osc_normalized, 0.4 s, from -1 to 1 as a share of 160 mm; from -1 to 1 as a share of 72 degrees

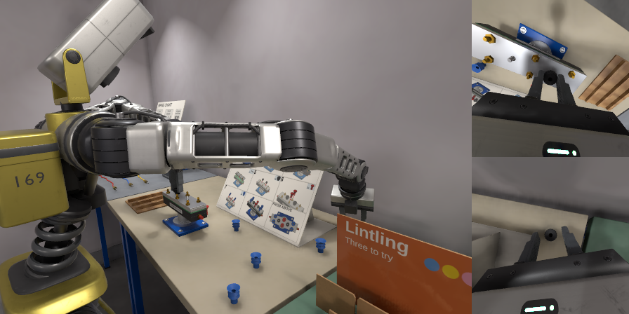R 650 -392 44, 49 13 -86, 26 -97 0, 44. L 350 102 126, 0 0 -100, -4 100 0, 26. Base. Camera -137 -681 405, 70 69 -20, 70 -71 -5

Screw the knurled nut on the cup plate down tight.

[0.000, 0.000, 0.000, 0.000, 0.000, 0.000, 0.20, -0.001, 0.002, -0.001, 0.000, 0.000, -0.710, 1.00, 0.000, 0.000, 0.000]
